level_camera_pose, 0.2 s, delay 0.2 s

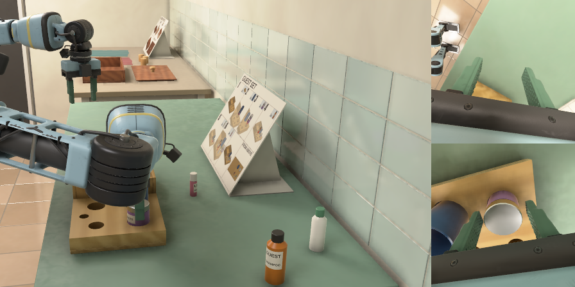R -165 516 1032, 0 100 0, 20 0 -98, 66. L -413 387 1535, -1 100 0, 81 1 59, 61. Base. Camera 1391, 1 33 95, 100 -2 0
R459629508500600500520500402066 L397597634499600500581501559061 B500500500

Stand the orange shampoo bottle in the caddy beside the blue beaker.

R464617505500600500520500402066
